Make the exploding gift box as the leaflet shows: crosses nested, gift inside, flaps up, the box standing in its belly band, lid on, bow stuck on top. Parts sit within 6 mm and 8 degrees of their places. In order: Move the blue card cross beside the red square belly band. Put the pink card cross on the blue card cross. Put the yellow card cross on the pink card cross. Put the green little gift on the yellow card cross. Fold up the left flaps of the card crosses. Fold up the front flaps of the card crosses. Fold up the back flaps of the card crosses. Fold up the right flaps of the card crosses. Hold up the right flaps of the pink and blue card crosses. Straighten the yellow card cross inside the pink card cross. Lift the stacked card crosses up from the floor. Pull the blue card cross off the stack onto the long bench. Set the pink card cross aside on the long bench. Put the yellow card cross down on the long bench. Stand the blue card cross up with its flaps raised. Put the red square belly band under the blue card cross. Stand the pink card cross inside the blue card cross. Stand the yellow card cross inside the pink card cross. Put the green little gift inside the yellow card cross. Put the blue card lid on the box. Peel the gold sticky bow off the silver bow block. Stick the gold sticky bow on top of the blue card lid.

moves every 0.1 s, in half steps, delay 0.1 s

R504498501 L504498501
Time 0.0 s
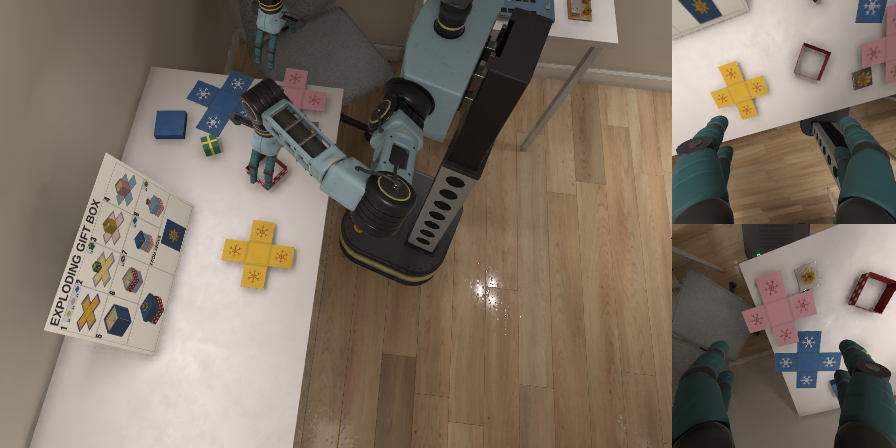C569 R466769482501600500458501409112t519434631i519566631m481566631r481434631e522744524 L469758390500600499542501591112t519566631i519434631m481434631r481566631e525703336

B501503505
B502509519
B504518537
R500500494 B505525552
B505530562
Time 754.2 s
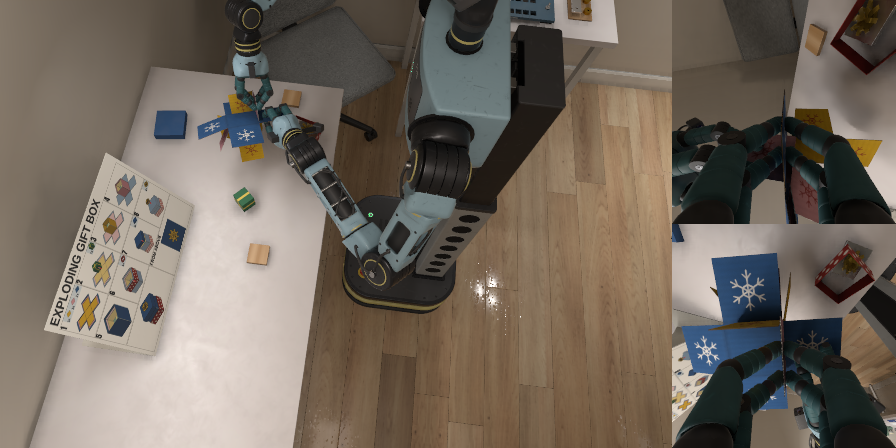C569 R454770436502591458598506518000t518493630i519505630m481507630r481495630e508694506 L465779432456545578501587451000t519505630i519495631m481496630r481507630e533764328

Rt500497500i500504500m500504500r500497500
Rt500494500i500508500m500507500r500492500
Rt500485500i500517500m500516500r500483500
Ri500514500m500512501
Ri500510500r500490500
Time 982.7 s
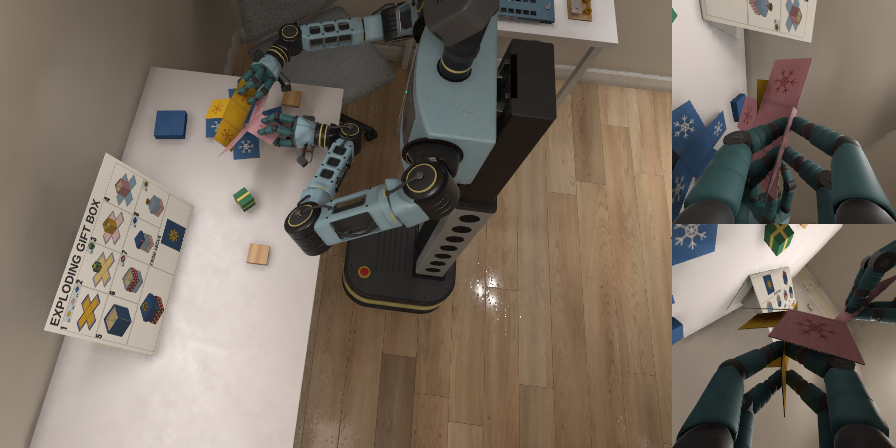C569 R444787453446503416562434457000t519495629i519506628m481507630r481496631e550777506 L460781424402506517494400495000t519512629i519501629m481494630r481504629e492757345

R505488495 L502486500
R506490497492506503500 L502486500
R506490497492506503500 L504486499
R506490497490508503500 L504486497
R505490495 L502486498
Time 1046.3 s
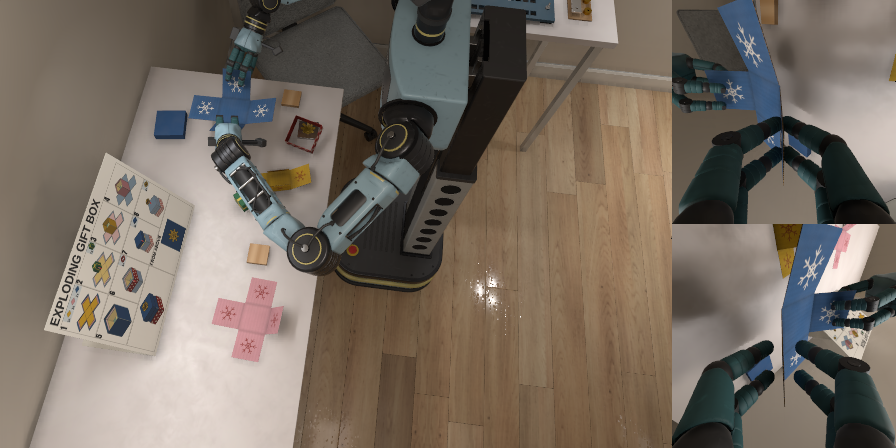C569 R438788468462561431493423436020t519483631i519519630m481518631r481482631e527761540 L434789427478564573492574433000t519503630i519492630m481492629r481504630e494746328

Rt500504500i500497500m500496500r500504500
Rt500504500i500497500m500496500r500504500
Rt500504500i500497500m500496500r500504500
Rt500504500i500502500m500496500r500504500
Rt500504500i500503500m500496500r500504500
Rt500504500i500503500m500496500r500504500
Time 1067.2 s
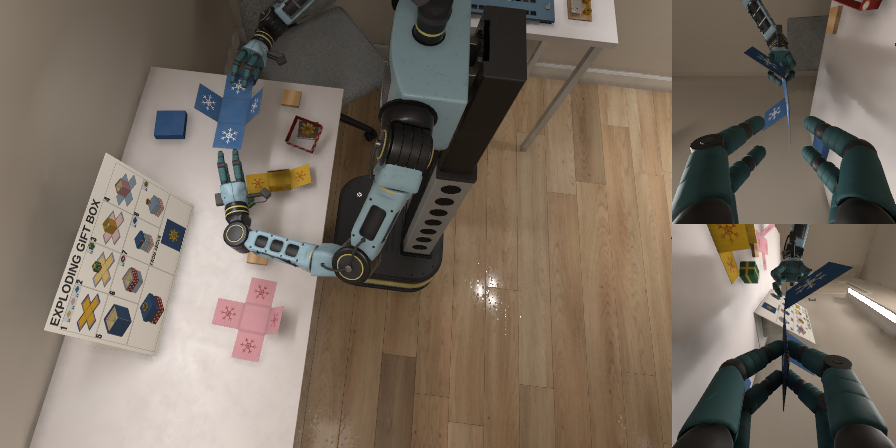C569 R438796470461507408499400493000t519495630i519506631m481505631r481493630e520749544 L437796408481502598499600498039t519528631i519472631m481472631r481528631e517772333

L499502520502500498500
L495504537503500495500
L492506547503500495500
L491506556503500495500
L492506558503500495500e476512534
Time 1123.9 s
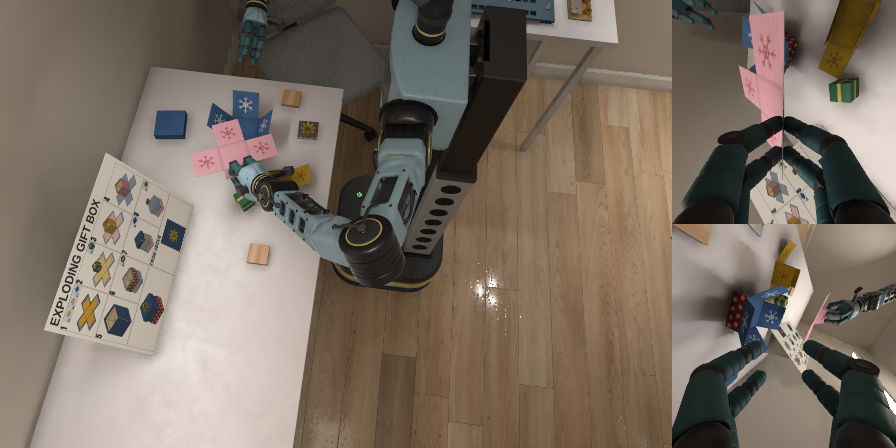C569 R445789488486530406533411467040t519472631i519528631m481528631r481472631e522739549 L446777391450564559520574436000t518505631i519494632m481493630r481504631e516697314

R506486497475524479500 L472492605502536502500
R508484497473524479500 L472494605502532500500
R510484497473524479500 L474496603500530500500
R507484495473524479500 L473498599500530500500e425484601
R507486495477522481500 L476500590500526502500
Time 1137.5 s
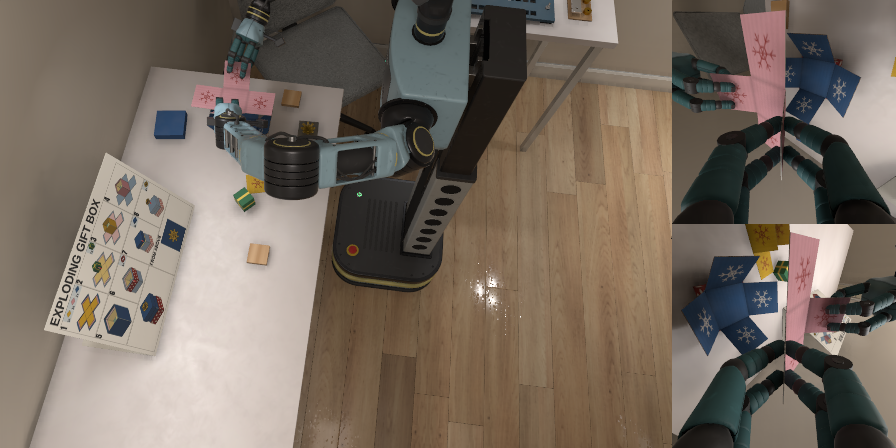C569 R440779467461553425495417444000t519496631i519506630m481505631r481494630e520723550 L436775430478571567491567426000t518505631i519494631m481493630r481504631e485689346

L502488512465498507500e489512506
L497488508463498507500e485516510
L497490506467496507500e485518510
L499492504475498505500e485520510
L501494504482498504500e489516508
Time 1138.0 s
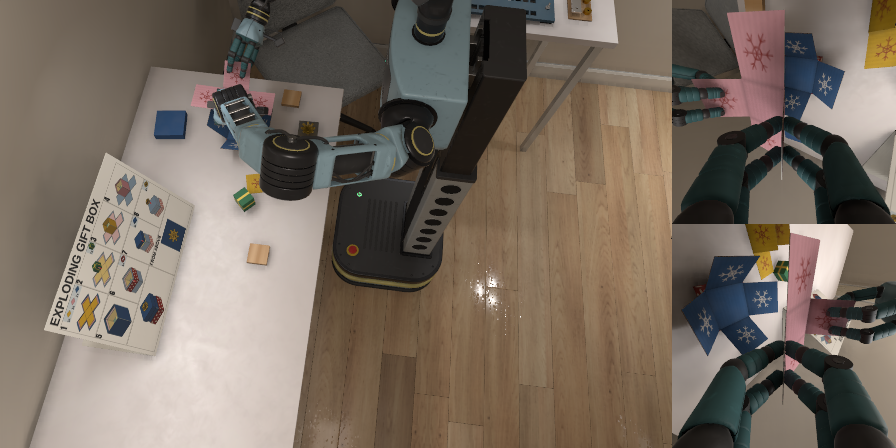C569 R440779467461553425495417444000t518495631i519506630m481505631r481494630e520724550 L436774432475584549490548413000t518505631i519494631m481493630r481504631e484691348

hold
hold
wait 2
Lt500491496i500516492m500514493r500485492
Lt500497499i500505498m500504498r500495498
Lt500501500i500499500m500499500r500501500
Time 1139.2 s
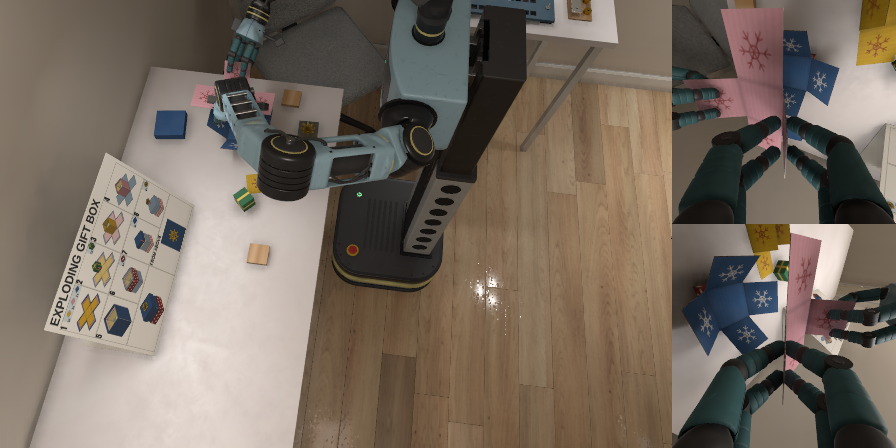C569 R440779467461553425495417444000t518495631i519506630m481505631r481494630e520724550 L436773433474586544490542410010t518513631i519487632m481486630r481512631e483692348

Lm500498500r500504500
hold
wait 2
L505490495
L509478489
L513460480
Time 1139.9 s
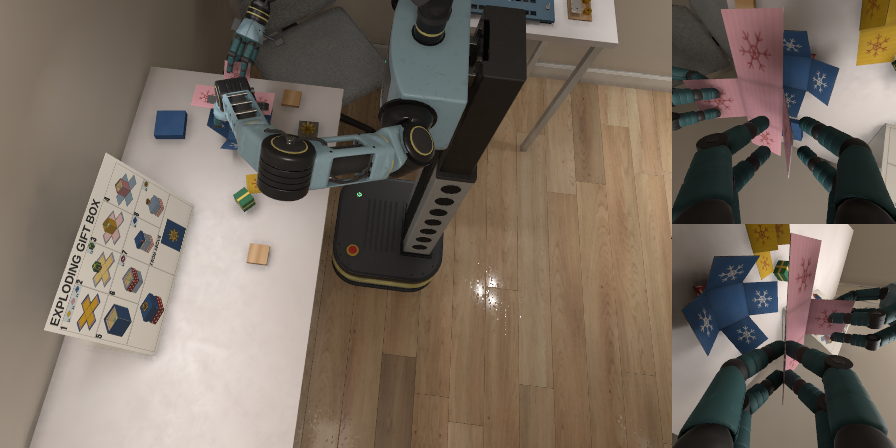C569 R440779467461553425495417444000t518495631i519506630m481505631r481494630e520724550 L436773433474586544490542410030t518523631i519477632m481477631r481523631e483692348

L517450475
L517446474
L517450475
L513462480
L510472486
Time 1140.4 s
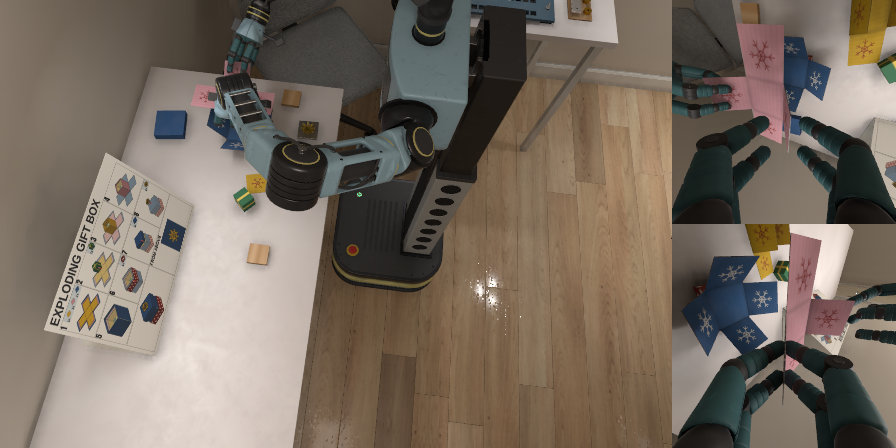C569 R440779467461553425495417444000t518495631i519506630m481505631r481494630e520724550 L439764428473586544490543410030t518523631i519477632m481477631r481523631e488689342

L507484491
hold
L504496497
hold
hold
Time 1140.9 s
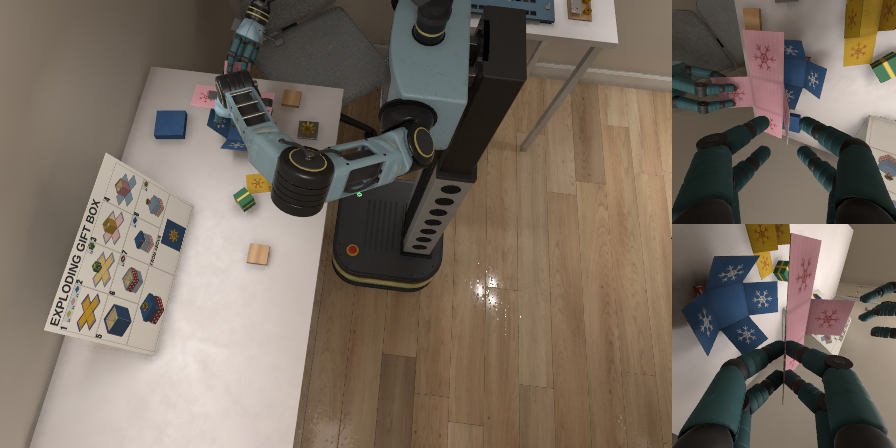C569 R440779467461553425495417444000t518495631i519506630m481505631r481494630e520724550 L440760427474586544490543410030t518523631i519477632m481477631r481523631e490688340

R502500498500508500500
R503500495500514500500
R507498493502526500500
R511498490502532500500
R511496490500534502500
R509494493498532502500e468398458
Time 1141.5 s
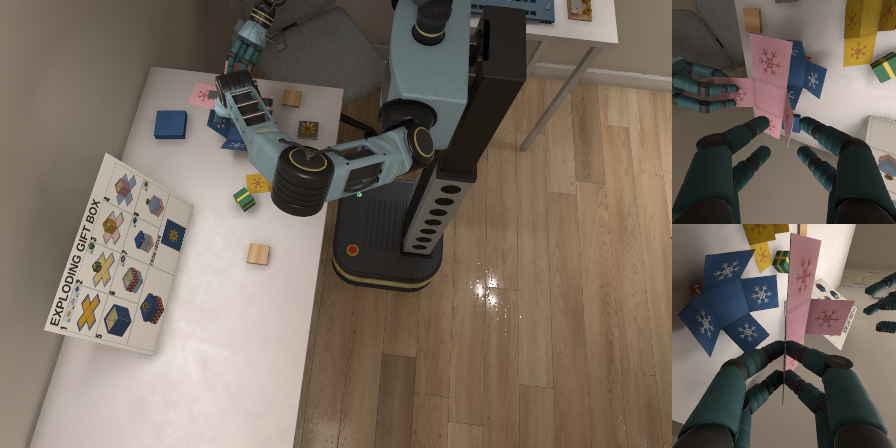C569 R440779466453554430489418445000t518495631i519506630m481505631r481494630e519717550 L440760427474586544490542410030t518523631i519477632m481477631r481523631e490688340

R508496497500532502500e473422461
R506500499504536501500e475444465 Le496508499
R508504497506540499500
R507504493504542499500e469470462
R507502489502542500500e467482464
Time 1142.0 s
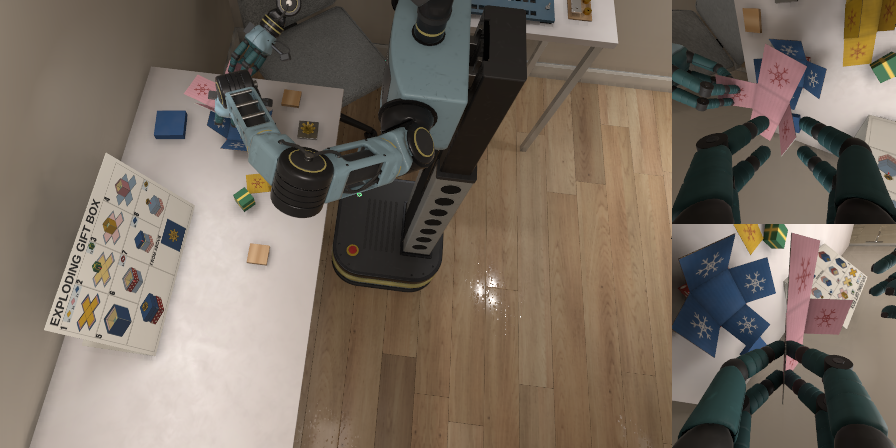C569 R441778465436552444477417449000t518496631i519506630m481504631r481494630e514701542 L440760426474586543490542410030t518523631i519477632m481477631r481523631e489689340

R506502485502542500500e467498468
R508502483502540500500e466508470
R508502485502536500500e468520476
R508500487500532500500e474526483
R507500489500524500500
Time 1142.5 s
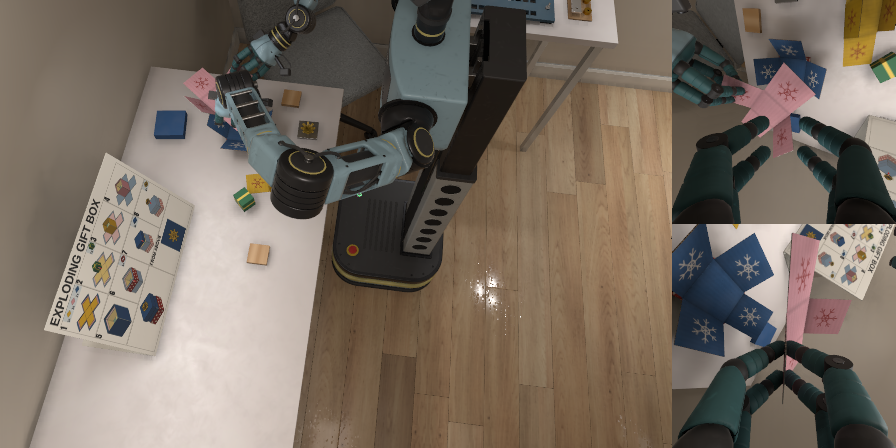C569 R441779463423553465463418457000t518496631i519506630m481504631r481494630e507700536 L440760426474586544490542410030t518523631i519477632m481477631r481523631e490689339

R505498493500516500500e485522494
hold
R504498497500504500500
R502500500
R502500500
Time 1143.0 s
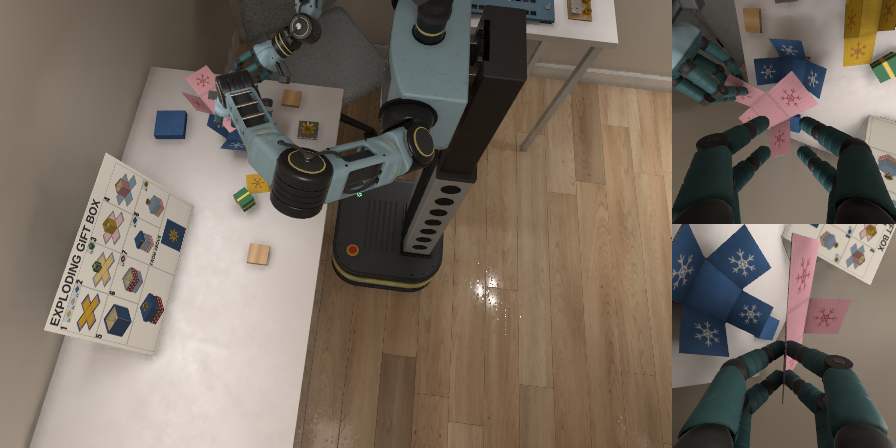C569 R442779462420554474458418461000t518496631i519506630m481504631r481494630e504704534 L440760426474586544490543410030t518523631i519477632m481477631r481523631e489689340

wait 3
Rt501514493i499481489m499477486r499519489
hold
R502498502
hold
hold
R502500500
hold
hold
L502500498
L499500490502500500500
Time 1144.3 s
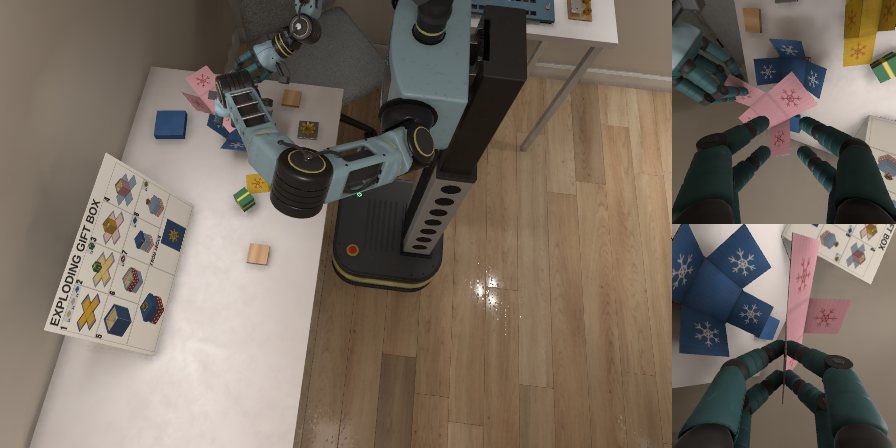C569 R442779462420554474458418461000t519496631i519506630m481504631r481494630e504704535 L440760426474586544490543410030t518523631i519477632m481477631r481523631e489689339

L495502475506498499500
L490506455510498499500e519522461
L485510435516496498500e531528445
L485514419522496499500
L485518407529494502500e554550420
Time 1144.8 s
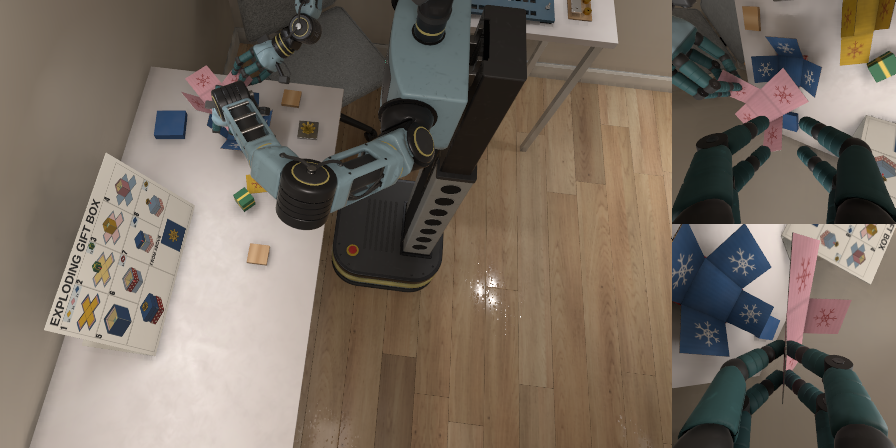C569 R442779462420554474458418461000t519496631i519506630m481504631r481494630e504704535 L438761420474584547491547412030t518523631i519477632m481477631r481523631e492691334

R502498500 L490526398533492504500e567562414
L496534394537488507500e579574413
L504542397544484510500e591594415
L513548405547480516500e603610423
L521556416551476519500e610626436
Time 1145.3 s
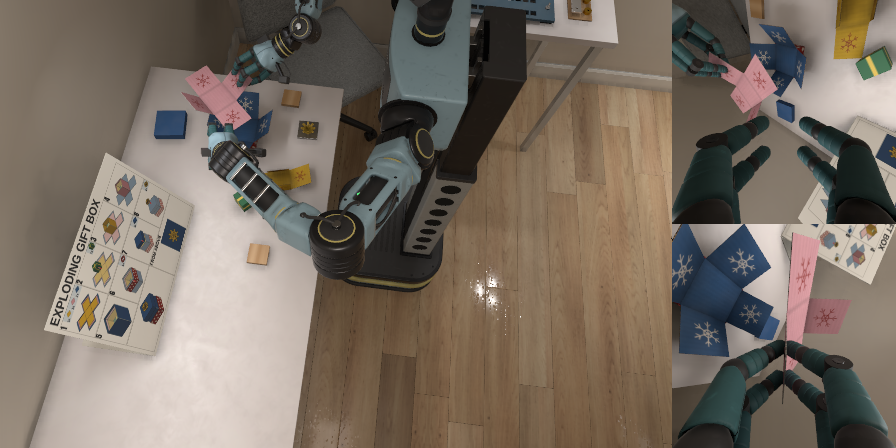C569 R442779462420554474458418461000t519496631i519506630m481504631r481494630e505704535 L435766400468569565495567426030t518523631i519477632m481477631r481523631e507705316

L530562435551472521500
L536566455549466522500e620646478
L541568478547462522500
L545566506545460520500e619660526
L547560534543460516500
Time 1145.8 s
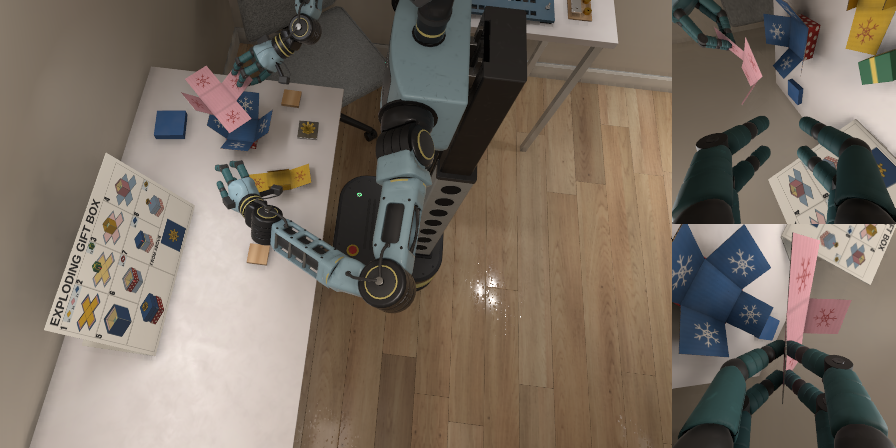C569 R442779462420554474458418461000t519496631i519506630m481504631r481494630e505704535 L440779387446538575496588453030t518523631i519477632m481477631r481523631e531734307

L546552558540460511500e597646572
L541540577535464505500
L539526594533468502500
L534512602528474500500
L532496605526480498500e551588608
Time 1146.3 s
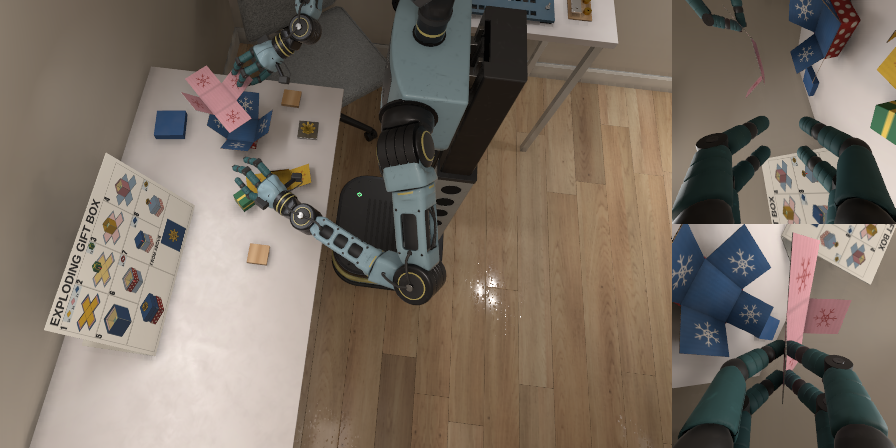C569 R442779462420554474458418461000t519496631i519506630m481504631r481494630e504704535 L448789398424513564498598478030t518523631i519477632m481477631r481523631e551764321

L526484601522486497500
L523478592518490498500
L519476578514494498500
L514478561512496498500e514530561
L510480541
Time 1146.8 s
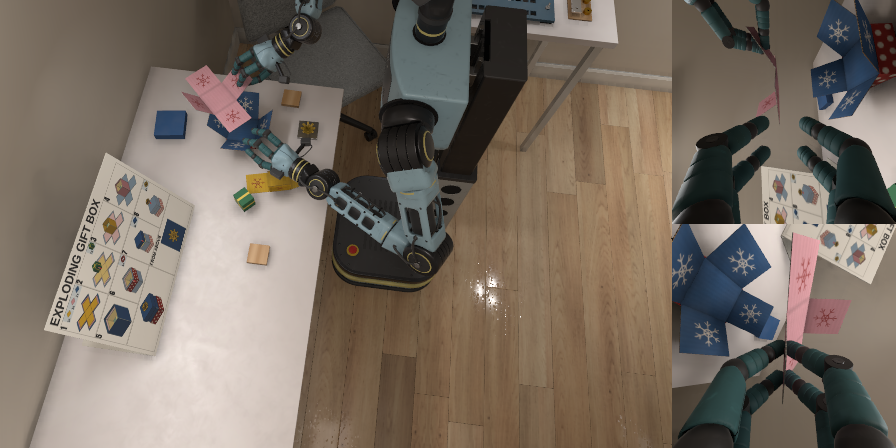C569 R442779462420554474458418461000t519496631i519506630m481504631r481494630e504704535 L453786418417504556501600494030t518523631i519477632m481477631r481523631e559779341

hold
hold
L502498502
hold
hold
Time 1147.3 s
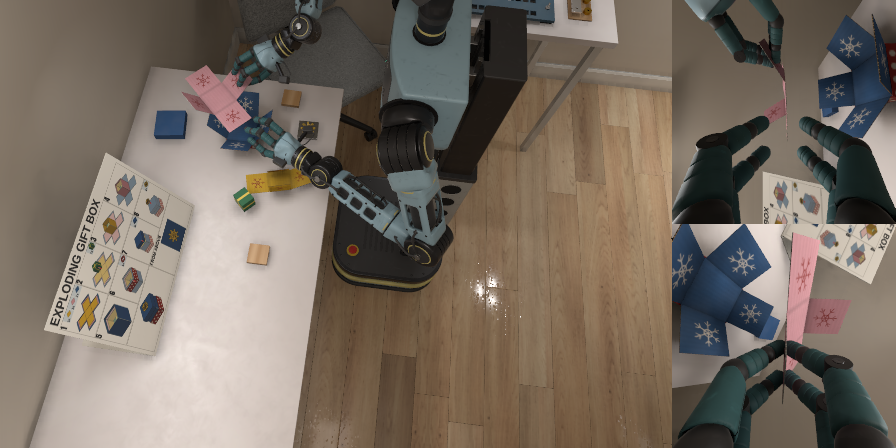C569 R442779462420554474458418461000t519496631i519506630m481504631r481494630e504704535 L454784423417503556502600497030t518523631i519477632m481477631r481523631e560781346

hold
L495500505502500500500
L485500510
L474502520
L465504527504500499500
L458504532504502497500
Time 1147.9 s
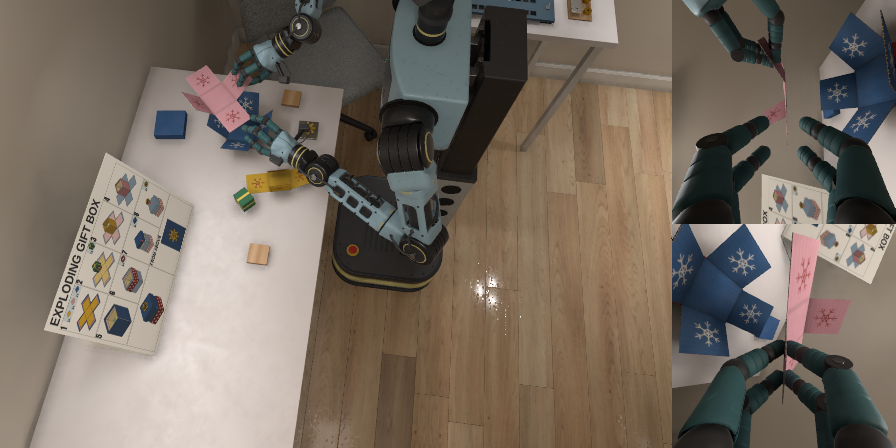C569 R442779462420554474458418461000t519496631i519506630m481504631r481494630e504704535 L451784426417502556502600498030t518523631i519477632m481477631r481523631e558782348

L456504532504502497500
L460504530
L467504525502500500500
L476502519502500500500
L484500514
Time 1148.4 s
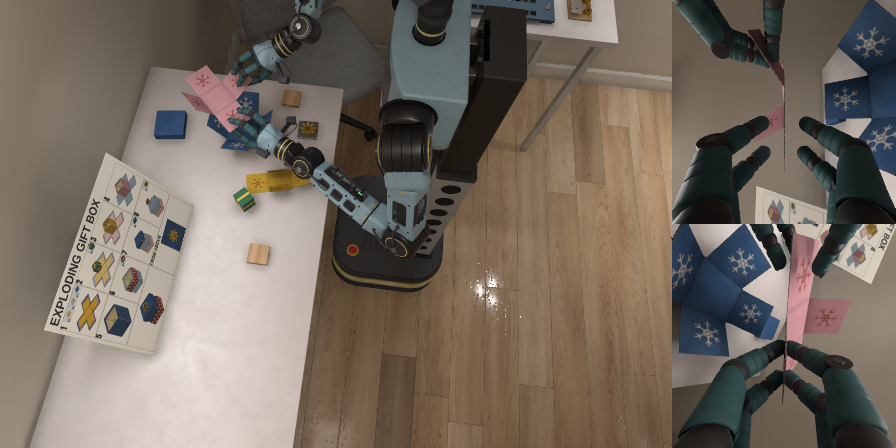C569 R442779462420554474458418461000t519496631i519506630m481504631r481494630e504704535 L442785432417502556503600501030t518523631i519477632m481477631r481523631e548786353

L491500507
hold
hold
hold
Lt500495500i500506500m500504500r500495500
hold
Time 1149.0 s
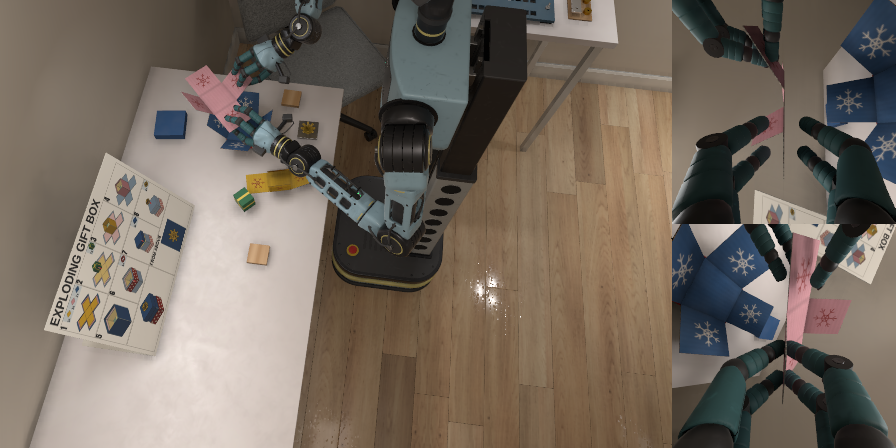C569 R442779462420554474458418461000t519496631i519506630m481504631r481494630e504704535 L440785433417502556503600501030t518523631i519477632m481477631r481523631e545787354

Lt500495500i500506499m500504500r500495500
Lt500495500i500506499m500504500r500495500
Lt500495500i500506500m500504500r500495500
Lt500495500i500505500m500504500r500495500
Lt500495500i500505500m500504500r500495500
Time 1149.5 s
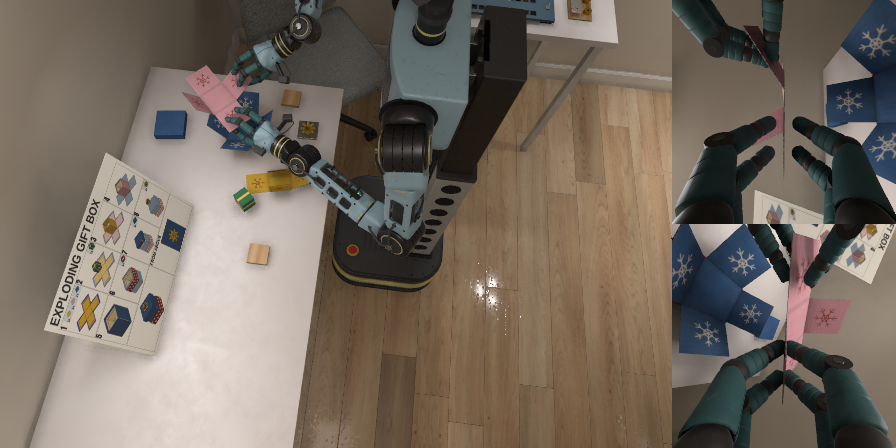C569 R442779462420554474458418461000t519496631i519506630m481504631r481494630e504704535 L440785433417502556503600501014t518515631i519485631m481483631r481516631e545787354

Lt500495500i500505500m500504500r500495500
Lt500495500i500505500m500504500r500495500
Lt500495500i500505500m500504500r500495500
Lt500495500i500505500m500504500r500495500
Lt500498500i500502500m500504500r500495500
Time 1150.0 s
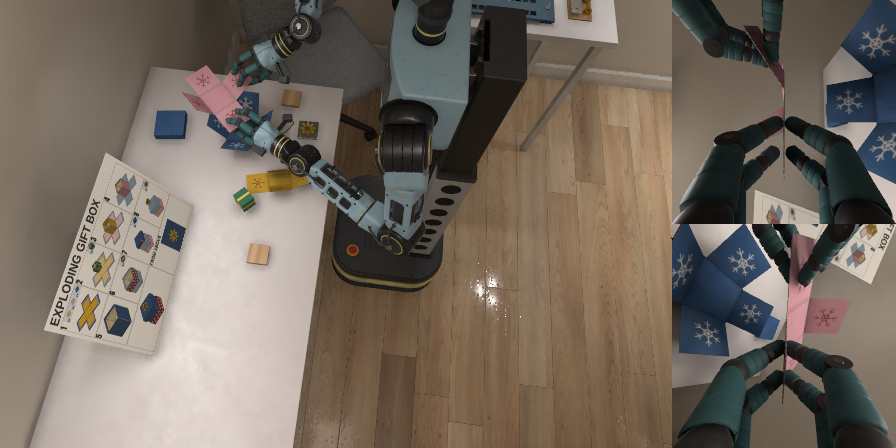C569 R442779462420554474458418461000t519496631i519506630m481504631r481494630e504704535 L440785433417502556503600501000t518508631i519492631m481488631r481509631e545787354

Lt500501500i500500499m500504501
Li500500499m500504500
Lt500494498i500508497m500504498r500494497
Lt500488495i500516493m500513493r500486492
Lt500484492i500523488m500520488r500478487
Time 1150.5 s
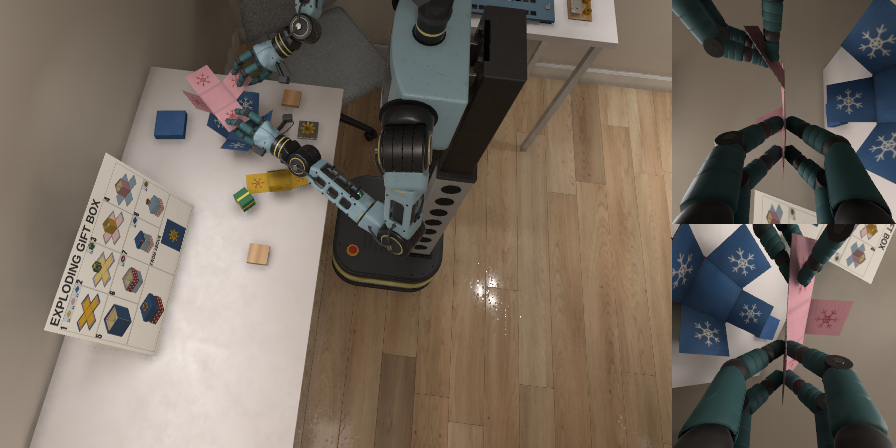C569 R442779462420554474458418461000t519496631i519506630m481504631r481494630e504704535 L440785433417502556503600501000t518507631i519493631m481492632r481506632e545787354

Lt500485492i500523487m500521488r500478487
Li500523487
R502498500502500498500
R500496498505500493500t499513493m500478486r500520488
R497492496511500488500e496482488 Lm500520489
R495488497516500482500e496476486
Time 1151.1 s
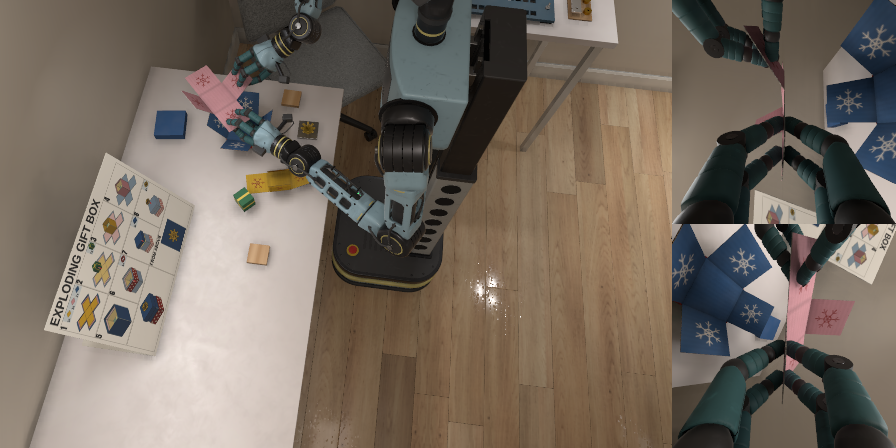C569 R442779462420555475457419461000t519496631i519506630m481504631r481494630e504704534 L440785433417502556503600501000t518505631i519494631m481493630r481504631e545787354

R493486495519500477500e496474482
R493486495521500473500e495470475
R493486493521500473500e492472471
R493486491521500473500e490476469
R492486489521500473500e486484470
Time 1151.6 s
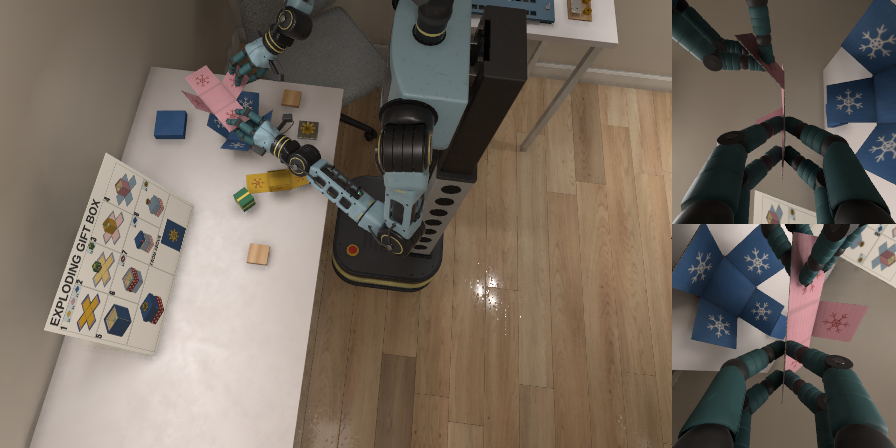C569 R441777461430569482445432451000t519496631i519506630m481504631r481494630e503698530 L440785433417502556503600501000t518505631i519494631m481493630r481504631e545787355

R493488491521502473500
R493488491521502475500
R493490491519500477500
R495492493515500480500
R497494494510500485500
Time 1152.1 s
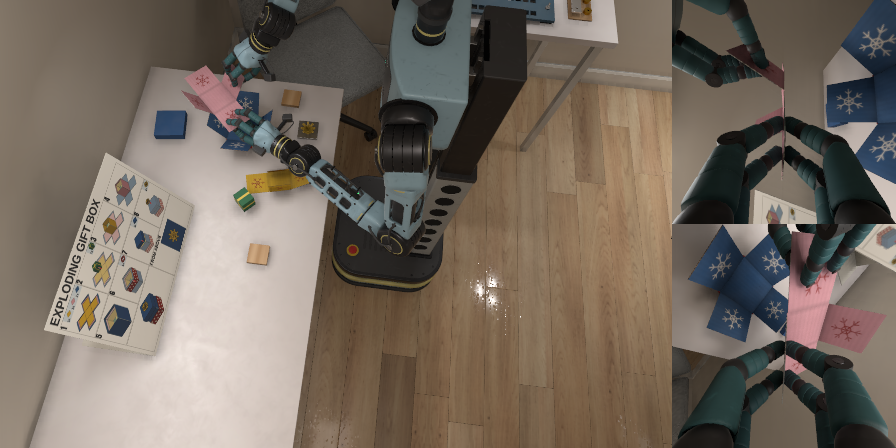C569 R439775460444583494434451443000t518496631i519506630m481504631r481494630e501694523 L440785433417502556503600501000t518505631i519494631m481493630r481504631e545787354

R499496496507500491500
hold
hold
Li500524486m500519489r500480488
hold
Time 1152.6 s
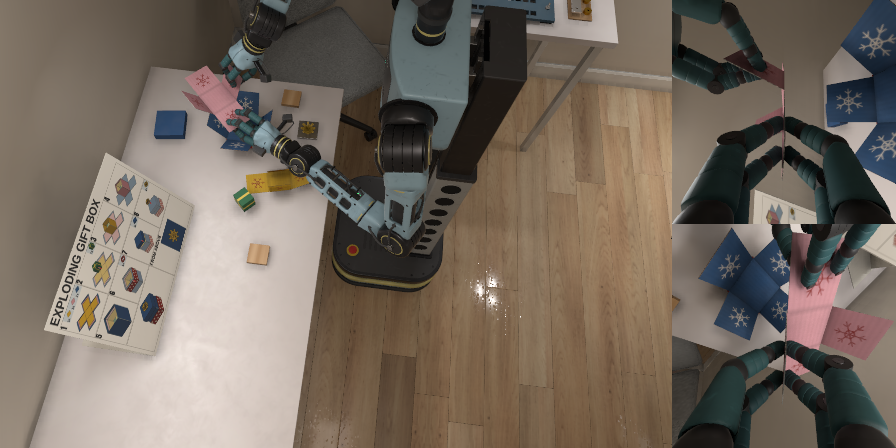C569 R438774459450587498431459440000t518496631i519506630m481504631r481494630e499693520 L440785433417502556503600501000t518505631i519494631m481493630r481504631e545787354

hold
Rt500507497i500490495m500489494r500511495
Rt500501500i500501500m500499500r500499500
Rt500498500i500502500m500502500r500498500
Rt500496500i500504500m500504500r500496500
Rt500488500i500510500m500511500r500490500
Rt500480499i500518500m500519499r500482500
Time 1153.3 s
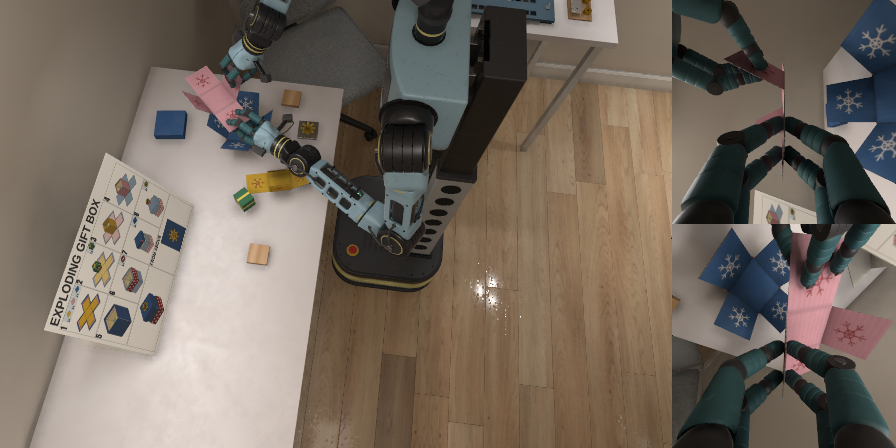C569 R438774459450587498431459440000t518493631i519509630m481507631r481491631e499693520 L440785433417502556503600501000t518505631i519494631m481493630r481504631e545787354

Rt500485500i500513501m500515500r500487501
Rt500493500r500493500
Ri500502500r500498500
Rm500501500
hold
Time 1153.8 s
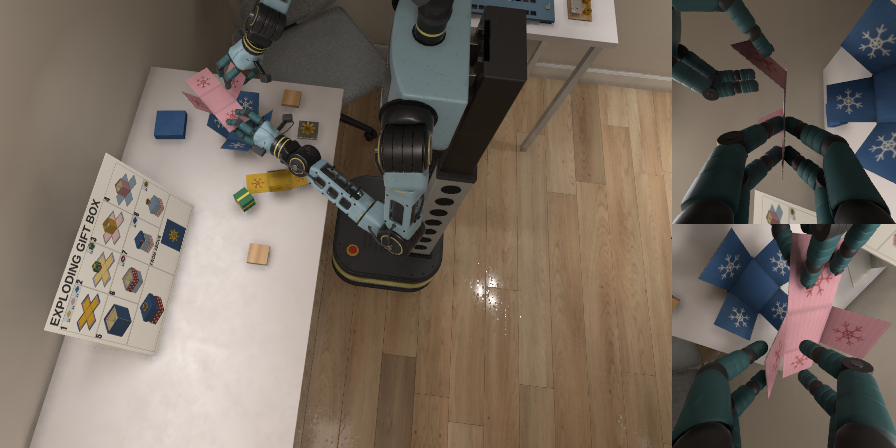C569 R438774459450587498431459440032t518476631i519524631m481524631r481477631e499693520 L440785433417502556503600501000t518505631i519494631m481493630r481504631e545787354

hold
R508490501
R514480502
R525466505
R533456506
R535454505
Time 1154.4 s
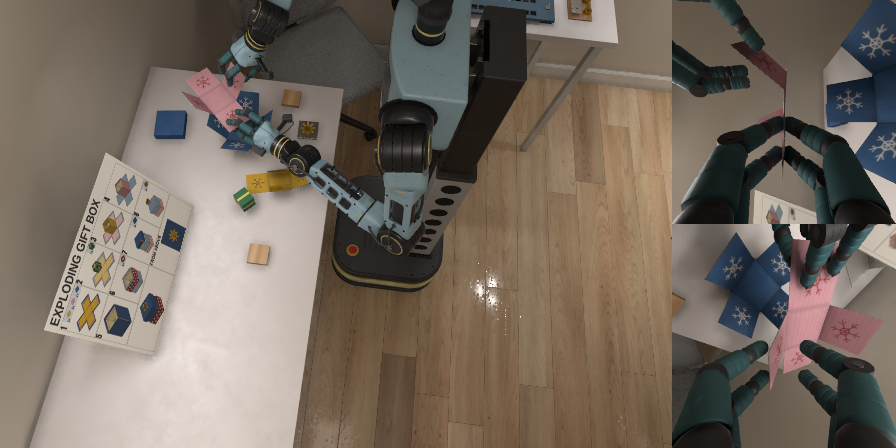C569 R441771459450586498431459440032t518476631i519524631m481524631r481476631e501692521 L440785433417502556503600501000t518505631i519494631m481493630r481504631e545787354

R533458506 Li500525485m500518490r500480489
R527466504
R519474504
R510484503
hold
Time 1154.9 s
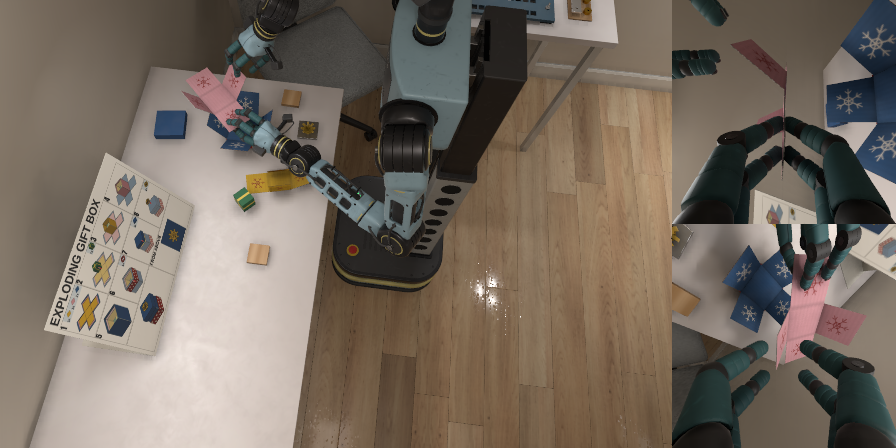C569 R446764460450586498431458440032t518476631i519524631m481524631r481476631e505688525 L440785433417502556503600501000t518505631i519494631m481493630r481504631e545787354

hold
hold
hold
R501502506496498503500t500496500i500504500m500504500r500496500 L502498498500504500500
R500502514491494505500 L499498496500508500500
R500506526481488509500 L497496494500514500500
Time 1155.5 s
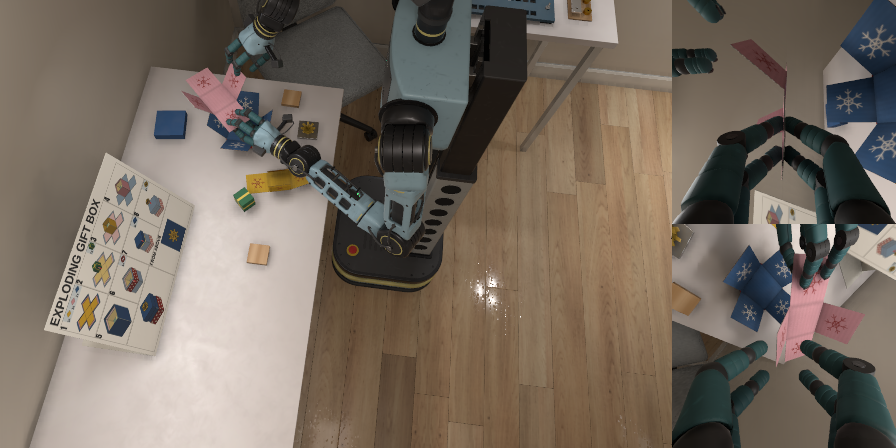C569 R446763461449586497432458440035t518474631i519526631m481525631r481475631e506688525 L440785433418502557503600501000t518505631i519494631m481493630r481504631e545787354

R499508536475482511500 L497498492498520500500
R498508543470480514500 L497498490496522501500
R498508543468480516500 L496498488496524501500
R498508543468480516500 L495496491496524501500
R498510543470480516500e567570574 L494496489498524502500
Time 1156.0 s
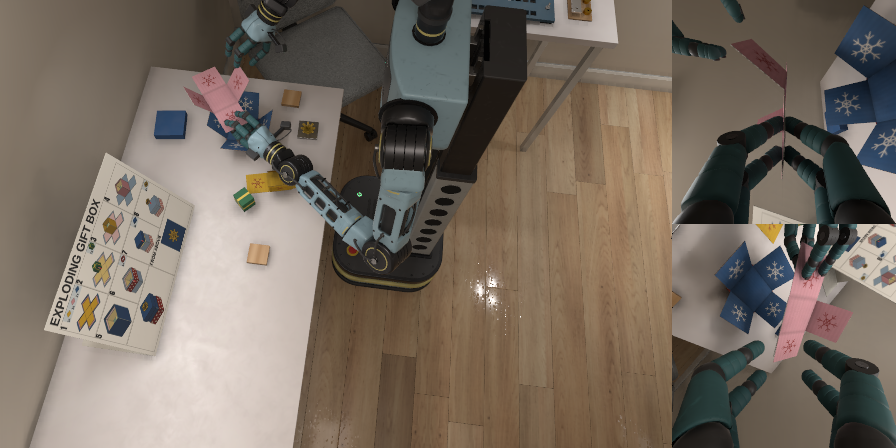C569 R445765468444579475443441442040t518472631i519528631m481528631r481472631e514695540 L440785432427503568503600499000t518505631i519494631m481493630r481504631e536782342

R498510543470478516500 L494496489498524502500
R496510543468478516500e566576558 L494496489498524500500
R496510543468478516500e563570546 L494496489496524501500
R496510543468480516500 L494496489496524501500
R496512541468480516500 L495498491496524501500i500525484m500518491r500481489
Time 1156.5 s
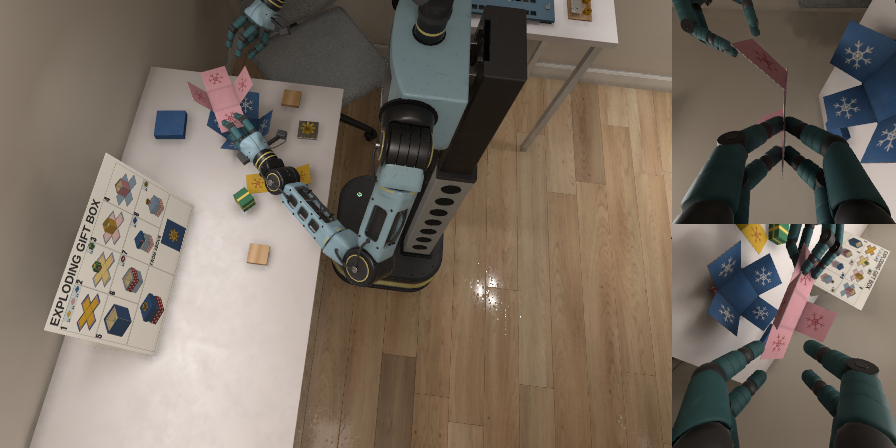C569 R444767476442564450459424450040t518472631i519528631m481528631r481472631e528710553 L438784430439503579502600497000t518505631i519494631m481493630r481504631e524772331

R495512539468480518500 L495498491498524500500
R497516535470480518500 L495498493498524500500
R500524532470482518500 L493498493498524500500
R505530524470480518500 L494498497498524500500
R510536517468480518500 L493498495498524500500
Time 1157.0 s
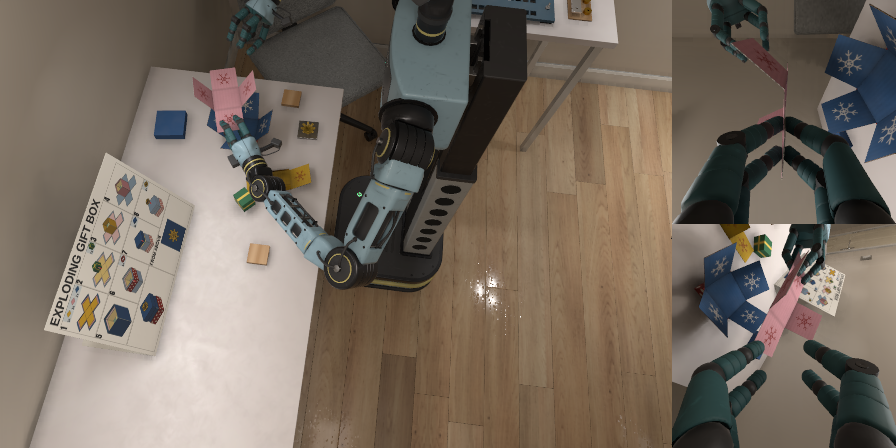C569 R443771483445545430474411463040t518472631i519528631m481528631r481472631e537723558 L437784429453504588501600495000t518505631i519494631m481493631r481504631e513762325

R512538511466478519500e513586490 L494498497498524500500
R511538507466480519500e512598482 L493498495498524500500
R511540509466480519500e511606474 L494498497498524500500e458470506
R513542508468480518500 L495500497498524500500
R514540510470482516500 L495500497498522500500
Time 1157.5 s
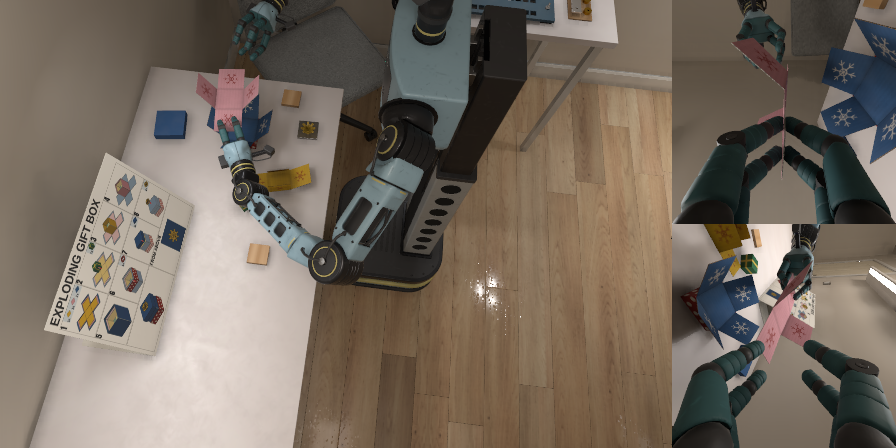C569 R445778485452521415490402482040t518472631i519528631m481528631r481472631e540740556 L436784428468505595499600494000t518505631i519494631m481493631r481504631e505756325

R511534507474484514500 L495498497500520498500
R509526505479488511500 L495498497500516498500
R508518501485492508500e496548472 L498498498500512500500
R506512499 L500498498
R506506499496498503500
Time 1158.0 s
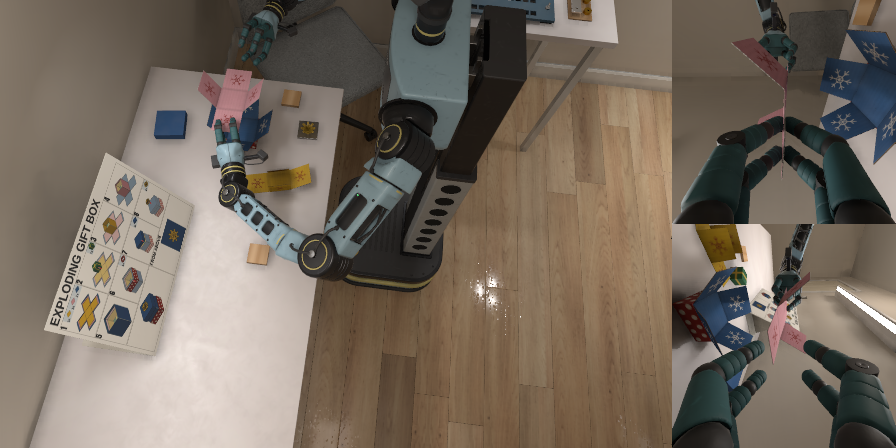C569 R446784486459503409499400497040t518472631i519528631m481528631r481472631e540754550 L435784428480506598499600494000t518505631i519494631m481493631r481504631e500753327

hold
Lt500485492i500526483r500481490
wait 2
R497500490498500500500
R493502479496500503500
R487508465492500503500e486538472
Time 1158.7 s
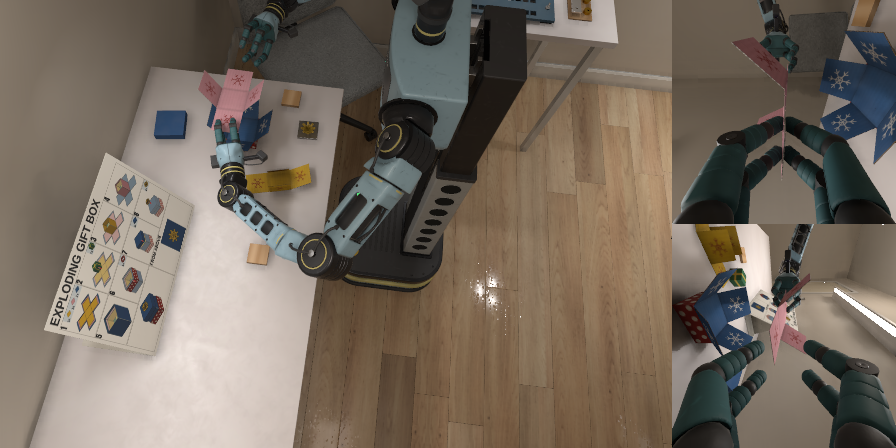C569 R446785486460502408500400498040t518472631i519528631m481528631r481472631e540757548 L435784428481506598499600494000t518505631i519494631m481493631r481504631e499752328

R484510454491500505500
R481514448489500506500e483558450
R479514446489500506500e482558444
R479514450490500503500
R482512454492502503500e485546448
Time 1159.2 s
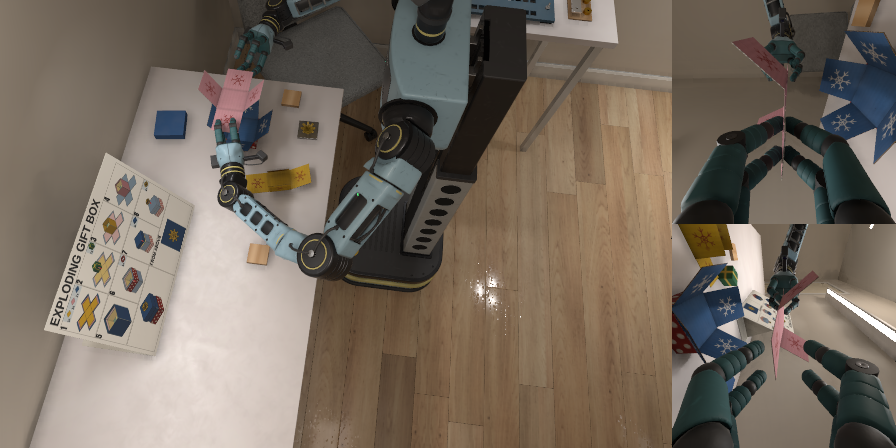C569 R443787477461494408503400505040t518472631i519528631m481528631r481472631e536766541 L435784428481506598499600494000t518505631i519494631m481493631r481504631e499752327

R487508463494502503500
R493504475494502503500
R498502486e497516478
R501500494498500500500
hold
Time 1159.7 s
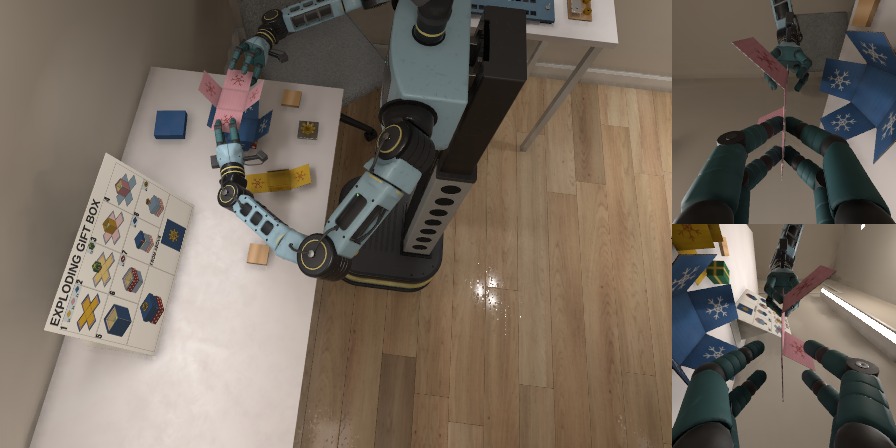C569 R440788470460489409505401509040t518472631i519528631m481528631r481472631e534772533 L435784428481506598499600494000t518505631i519494631m481493631r481504631e499752327

hold
hold
Rt500505500i500495500m500495500r500505500
hold
Rt500505500m500495500r500505500
Rt500505500i500495500m500495500r500505500
